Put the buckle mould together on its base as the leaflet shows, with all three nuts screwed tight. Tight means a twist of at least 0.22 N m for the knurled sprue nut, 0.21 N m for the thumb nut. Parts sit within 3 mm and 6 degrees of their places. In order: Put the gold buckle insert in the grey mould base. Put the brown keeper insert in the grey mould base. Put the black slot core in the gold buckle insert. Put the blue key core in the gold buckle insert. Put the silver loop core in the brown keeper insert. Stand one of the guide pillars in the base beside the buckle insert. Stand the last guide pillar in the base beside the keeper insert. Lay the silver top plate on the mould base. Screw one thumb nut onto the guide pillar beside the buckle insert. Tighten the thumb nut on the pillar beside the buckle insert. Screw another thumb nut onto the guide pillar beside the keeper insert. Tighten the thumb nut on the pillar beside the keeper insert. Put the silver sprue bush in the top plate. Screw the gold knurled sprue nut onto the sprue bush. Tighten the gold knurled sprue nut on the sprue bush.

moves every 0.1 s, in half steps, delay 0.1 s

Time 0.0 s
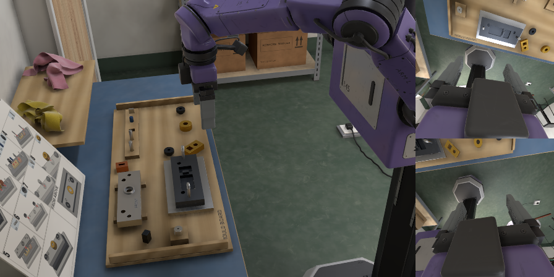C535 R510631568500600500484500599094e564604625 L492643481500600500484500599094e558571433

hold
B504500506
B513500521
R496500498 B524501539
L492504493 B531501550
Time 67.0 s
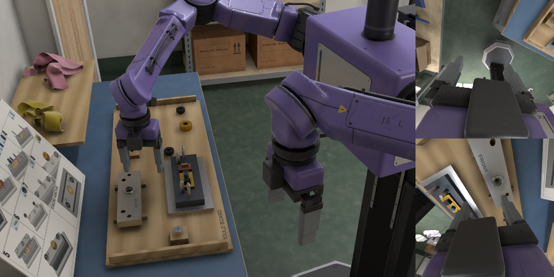C535 R451686488501600500400501509072e491608561 L526644397500600500467500594094e604598367

R451524459499468503500
R467530471499478503500
R481530483499488503500
R493524492
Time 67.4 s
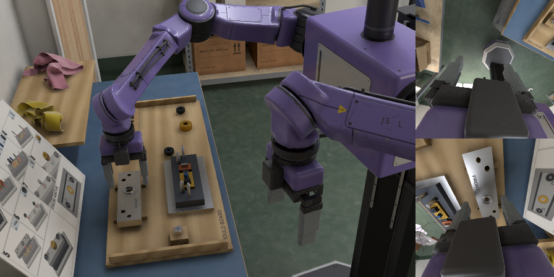C535 R443690481501600500400501490072e488615550 L526644397500600500467500594094e604598367

hold
R500502500500500500500
hold
hold
R500510500
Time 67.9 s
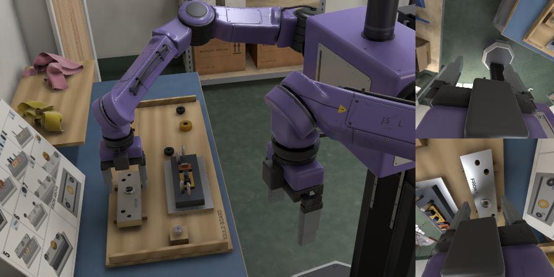C535 R443692481500600500401500489072e488617548 L526644397500600500467500594094e604598367

R499522498
R501530497
R501532497
R501534497
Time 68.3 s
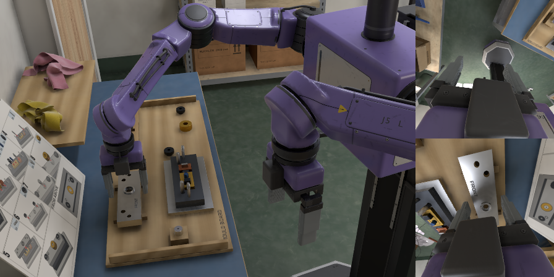C535 R443696480500600500401500489072e488618547 L526644397500600500467500594094e604598367

R499532498
R499524498
R499516498
R500510500
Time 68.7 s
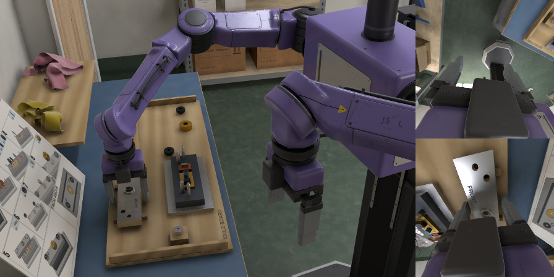C535 R443702480500600500401500489072e488621546 L526644397500600500467500594094e604598367

hold
hold
hold
R500500500500500500460
R500500500500500500460
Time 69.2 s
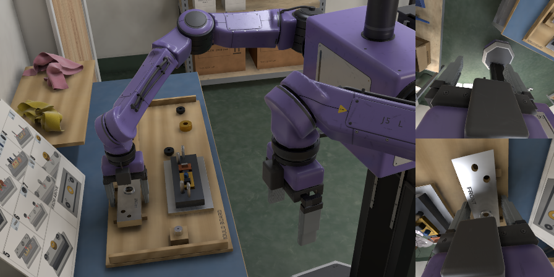C535 R443703480500600500401500489072e488621546 L526644397500600500467500594094e604598367

R500500500500500500460
R500500500500500500490
R500496500500500500490
R503490501500500500490e501500509
R503480501
R503466501
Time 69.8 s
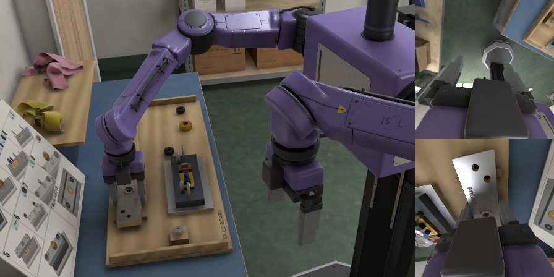C535 R443703480500600500401500489056e488622546 L526644397500600500467500594094e604598367

R502462499
R502470499
R503476501
hold
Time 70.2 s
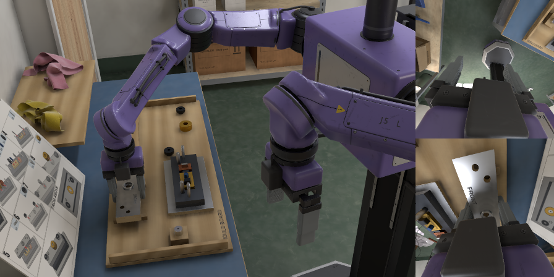C535 R443699480500600500401500489056e488620547 L526644397500600500467500594094e604598367

R500484500
hold
R505480501
R511464503
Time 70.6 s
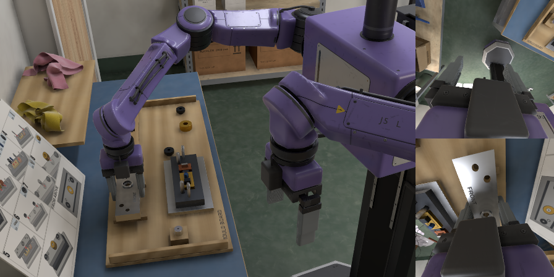C535 R442698480501600500401501489056e488619547 L526644397500600500467500594094e604598367

R525446511
R545432518
R570428529e511452563
R591432537e517454576
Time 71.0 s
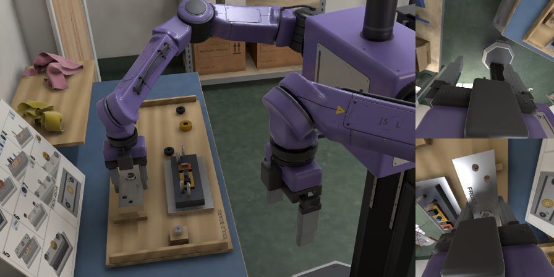C535 R446691482500600500401500489056e489614551 L525644397500600500467500594094e604598367

R606446542
R612460541
R608476539
R596492534e519488552
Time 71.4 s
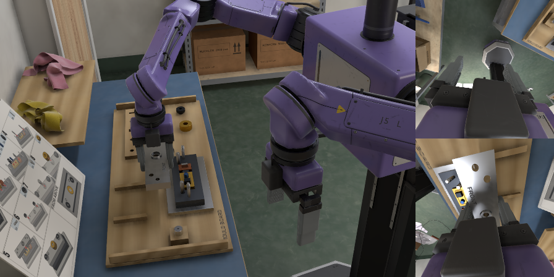C535 R464682489500600500401500489056e492606565 L526644397500600500467500594094e604598367

R571508526e511502535
R540520516e503510517
R516520507e499508505
R505508501e498506501
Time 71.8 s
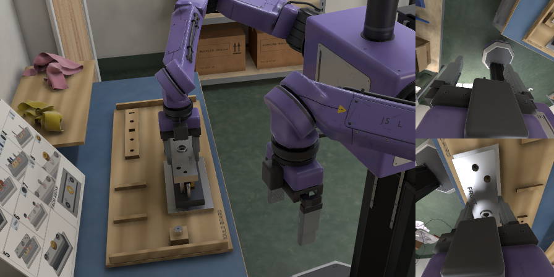C535 R477684494500600500401500489056e495605573 L526644397500600500467500594094e604598367

hold
hold
hold
hold
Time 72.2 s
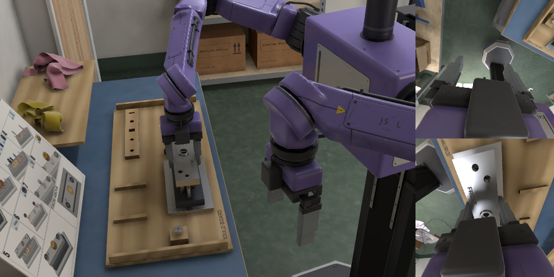C535 R478686494500600500401500489056e494607573 L526644397500600500467500594094e604598367

hold
hold
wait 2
R504494500
R504496500500498500500
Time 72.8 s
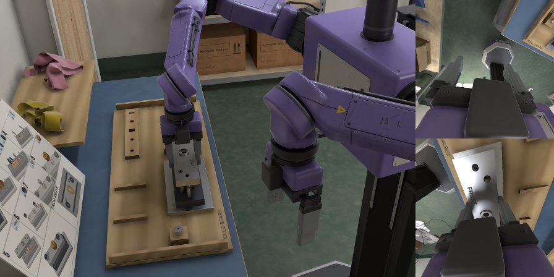C535 R478686494500600500401500489056e494607573 L526644397500600500467500594094e604598367

R504500500
R502500499
R502498499
hold
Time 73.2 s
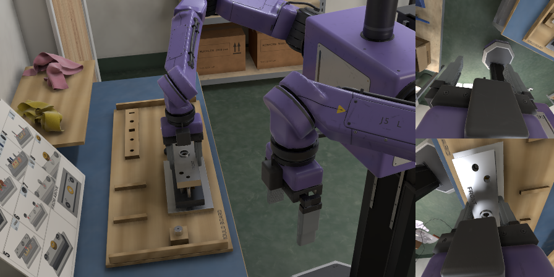C535 R478687494500600500401500488056e494607573 L526644397500600500467500594094e604598367

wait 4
R504490500
hold
hold
R503494501
R503498501
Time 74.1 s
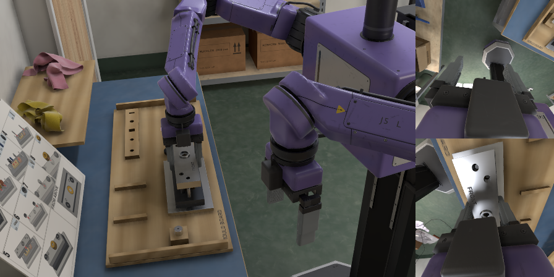C535 R478688494500600500401500489056e494607572 L526644397500600500467500594094e604598367

R503502501
R503502501
hold
hold
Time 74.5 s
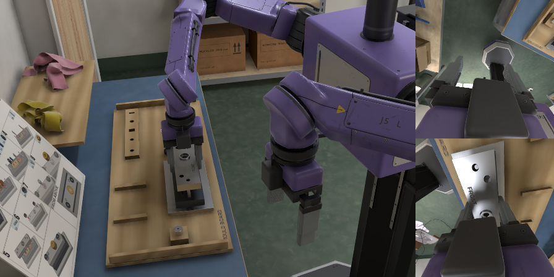C535 R478690494501600500401501489056e494608572 L526644397500600500467500594094e604598367

hold
R503498501
R503504501
R503510501
R502510499
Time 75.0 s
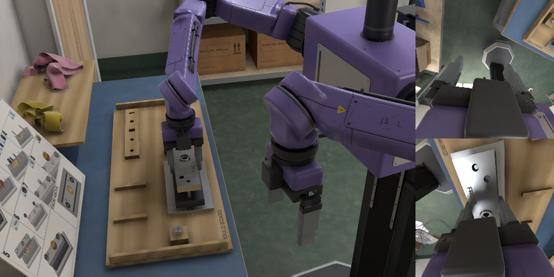C535 R478691494500600500401500488056e493608572 L526644397500600500467500594094e604598367

R503510501
R503510501
R503506501
R503502501
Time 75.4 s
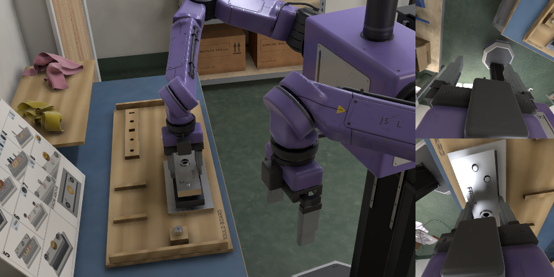C535 R478694494500600500401500488056e493610571 L526644397500600500467500594094e604598367

hold
hold
hold
hold
R503500501500500500514
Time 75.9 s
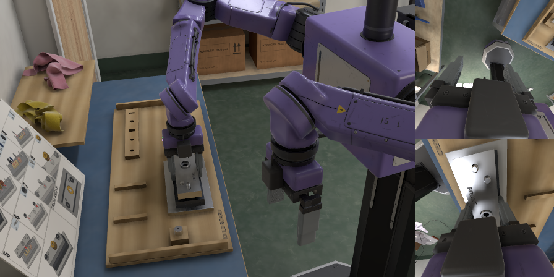C535 R478696494500600500401500488056e493610571 L526644397500600500467500594094e604598367

R503500501500500500510
hold
R501502502500500500500
R498492501
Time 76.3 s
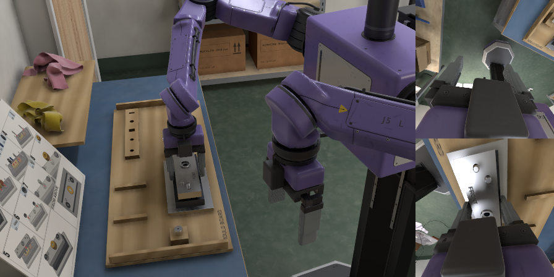C535 R478695494500600500401500488066e493610571 L526644397500600500467500594094e604598367

R498472501
R500452512500494500500
R501436534500484500500
R497438571500470500500e535496579
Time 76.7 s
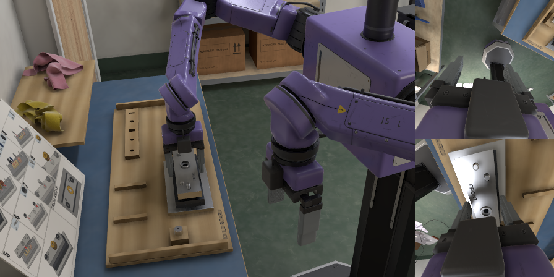C535 R478691494500600500401500488066e494608572 L526644397500600500467500594094e604598367

R494448608500454500500e551516611
R492466637502442499500
R489482648502436499500
R488494650502436499500
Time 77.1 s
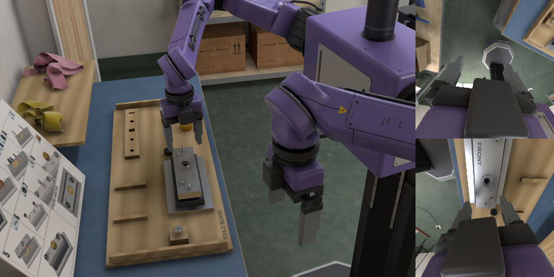C535 R477681511500600499407499463066e502609590 L526644397500600500467500594094e604598367

R491500647502436499500
R493506647502434499500
R494512649503434501500
R493518650503434501500
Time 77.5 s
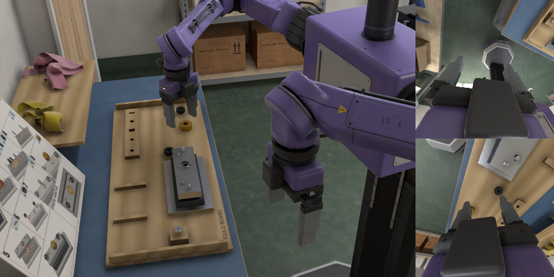C535 R475681538500600499430499429066e520620610 L526644397500600500467500594094e604598367

R490524649503436501500
R489530643502438499500
R488536634502442499500
R490544617502450499500
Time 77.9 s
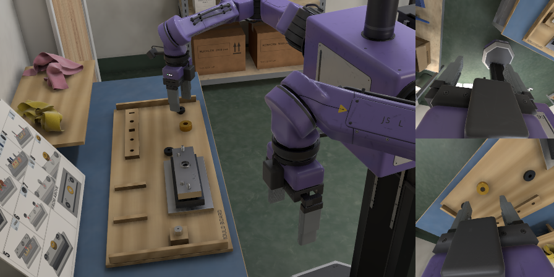C535 R473684565500600499464499407066e538632619 L526644397500600500467500594094e604598367

R494550594503460501500
R498552564503472501500e528512504
R501546537503484501500e515504503
R500534516e504504500
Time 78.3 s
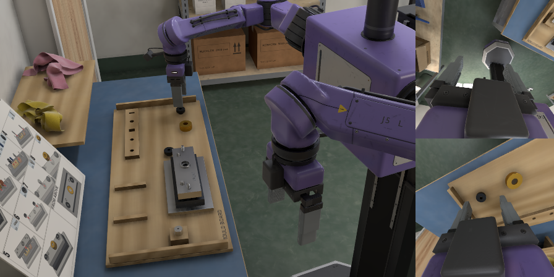C535 R472693583500600499490499400066e547638620 L526644397500600500467500594094e604598367

Re502506499
hold
hold
hold
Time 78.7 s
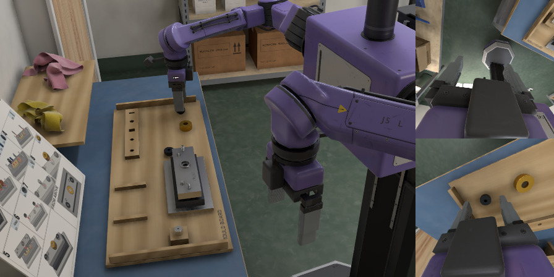C535 R472697585500600500493500400066e548639621 L526644397500600500467500594094e604598367

hold
R500500500
R498502501
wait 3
R498510497
R496520493
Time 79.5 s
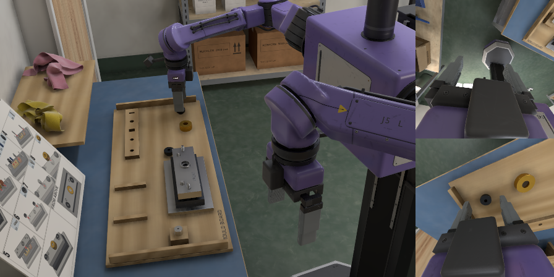C535 R471697585500600500493500400066e547639621 L526644397500600500467500594094e604598367

R497524495
R498520497
R499516498500498500500
R500514500
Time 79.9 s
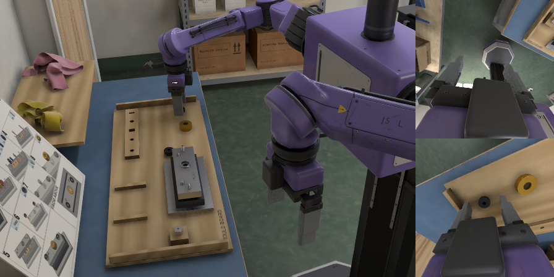C535 R471701584500600500493500400066e546638620 L526644397500600500467500594094e604598367

hold
R500504500
hold
hold
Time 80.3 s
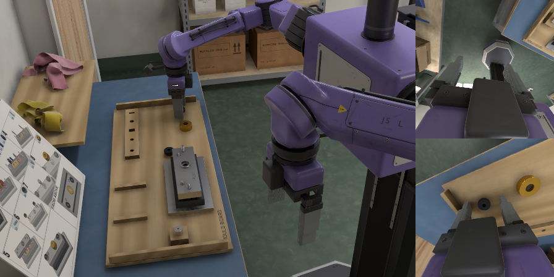C535 R471703584500600500494500400066e546638620 L526644397500600500467500594094e604598367

R500498500500500500460
R500500500500500500460
R500500500500500500460
R500500500500500500464
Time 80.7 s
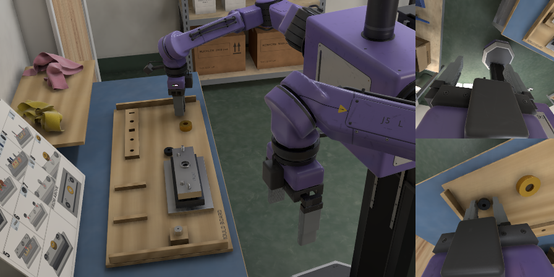C535 R471703584500600500494500400027e546638620 L526644397500600500467500594094e604598367

hold
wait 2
R500494500
R500486500
R500476500
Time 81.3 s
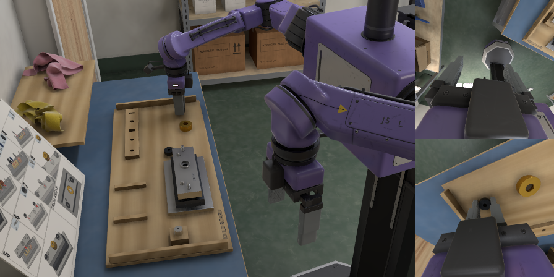C535 R471703584500600500494500400027e546638620 L526644397500600500467500594094e604598367

R499472498
R499478498
R500488500
hold
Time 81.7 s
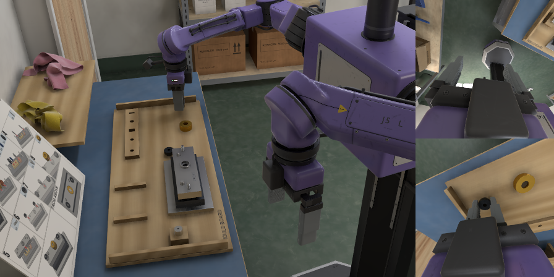C535 R471698584500600500494500400027e546638620 L526644397500600500467500594094e604598367

hold
hold
R500482493500498500500
R499462482500494500500
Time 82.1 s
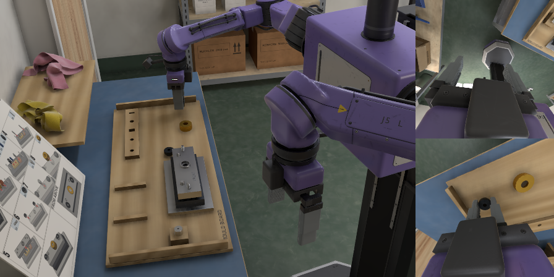C535 R471698584500600500494500400027e546638620 L526644397500600500467500594094e604598367

R499442454500484500500
R502438427500474500500
R506442399500464500500
R510452386500458500500
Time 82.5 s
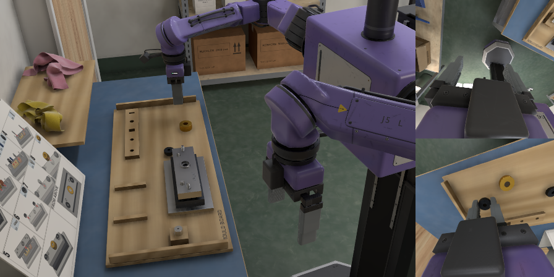C535 R471688575500600500505500400027e543635620 L526643397500600500467500594094e604598367

R513460379499456498500
R513464379499454498500
R513468379499454498500
R513474379498454501500
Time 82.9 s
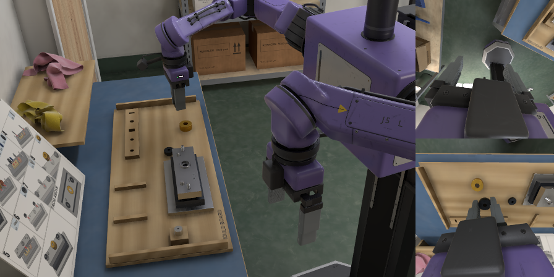C535 R473680553500600501533501406027e530627616 L526644397500600500467500594094e604598367

R512478377498454501500
R513480375497454499500
R512482373497454499500
R512486373497454499500e425456414
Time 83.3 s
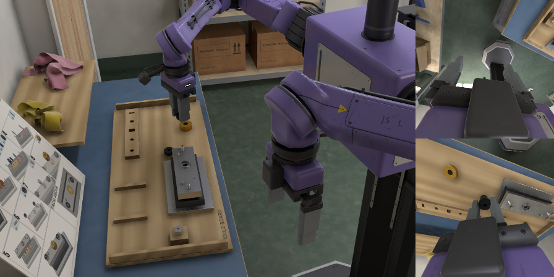C535 R475676531500600501559501419027e515615606 L526644397500600500467500594094e604598367

R510492374498454501500
R508496375498454501500
R506498376497454499500
R507500378497454499500
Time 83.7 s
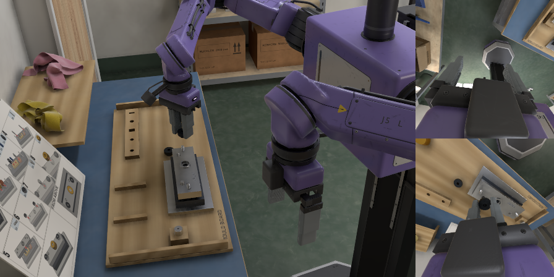C535 R477675508500600501580501440027e502607589 L526644397500600500467500594094e604598367

R509506377497456499500e454500393
R510512378498456501500e460510391
R510524390498462501500
R508530410497468502500
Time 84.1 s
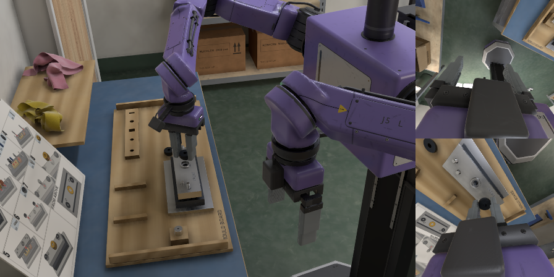C535 R479676486500600501594500465027e493606569 L526644397500600500467500594094e604598367

R503536442496480500500
R499536470497490499500
R498526489498496501500
hold
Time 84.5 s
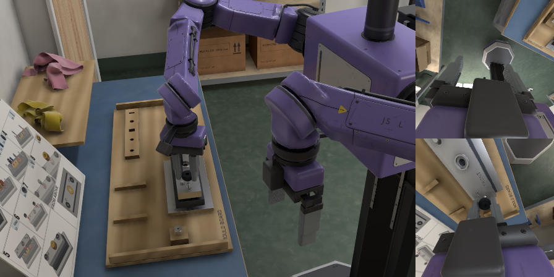C535 R480683476501600501597499476027e490609557 L526644397500600500467500594094e604598367

R500504500
hold
hold
hold
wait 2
